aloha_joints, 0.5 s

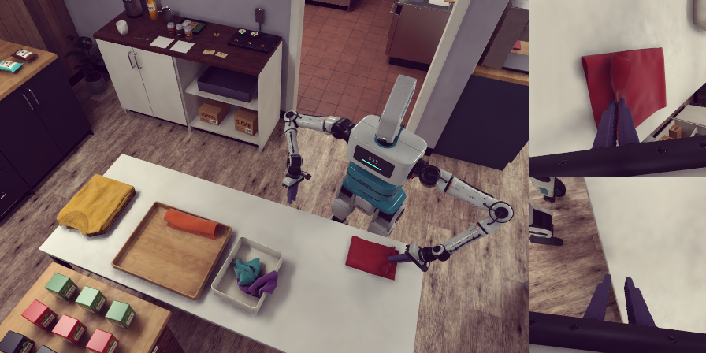R joints 8 73 -25 131 64 -75 -42, 358 -299 71, 21 13 -97, 98 -4 20, 26. L joints 53 96 -102 118 132 -27 -5, 286 295 27, 23 -63 -75, 26 -70 67, 5. Torso joints 404. Base. Camera 1344 398 1721, -47 -43 -77, -67 74 -1
[0.922, 1.676, -1.774, 2.064, 2.309, -0.464, -0.081, 0.04, 0.143, 1.278, -0.434, 2.281, 1.110, -1.308, -0.733, 0.20, 0.404, 0.000, 0.000, 0.000]

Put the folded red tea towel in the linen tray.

[0.920, 1.679, -1.744, 2.091, 2.253, -0.467, -0.004, 0.22, 0.143, 1.278, -0.434, 2.281, 1.111, -1.308, -0.734, 0.20, 0.404, 0.000, 0.000, 0.000]
